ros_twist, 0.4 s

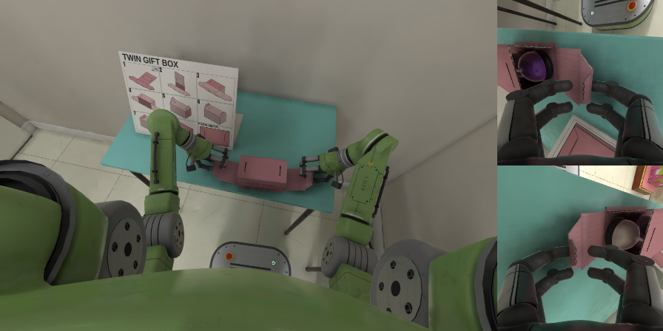R 429 -159 847, 0 54 -84, -1 84 54, 20, tips 18 -18 131, 18 18 131, -18 18 130, -18 -18 131. L 427 158 847, 0 -54 -84, 0 84 -54, 20, tips 18 18 131, 18 -18 131, -18 -18 131, -18 18 130. Base. Camera 96 8 1515, 45 6 -89, 13 -99 0

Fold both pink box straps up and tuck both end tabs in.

right_twist: {linear: {x: -0.002, y: 0.082, z: 0.123}, angular: {x: 0.17, y: 0.00, z: 0.00}}
right_gripper: {position: 0.020}
right_thumb: {thumb_x: 0.000, thumb_y: 0.000, thumb_z: 0.000}
right_index: {index_x: 0.000, index_y: 0.000, index_z: 0.000}
right_middle: {middle_x: 0.000, middle_y: 0.000, middle_z: 0.000}
right_ring: {ring_x: 0.000, ring_y: 0.000, ring_z: 0.000}
left_twist: {linear: {x: -0.001, y: -0.082, z: 0.123}, angular: {x: -0.17, y: 0.00, z: 0.00}}
left_gripper: {position: 0.019}
left_thumb: {thumb_x: 0.000, thumb_y: 0.000, thumb_z: 0.000}
left_index: {index_x: 0.000, index_y: 0.000, index_z: 0.000}
left_middle: {middle_x: 0.000, middle_y: 0.000, middle_z: 0.000}
left_ring: {ring_x: 0.000, ring_y: 0.000, ring_z: 0.000}
cmd_vel: {linear: {x: 0.000, y: 0.000}, angular: {z: 0.000}}
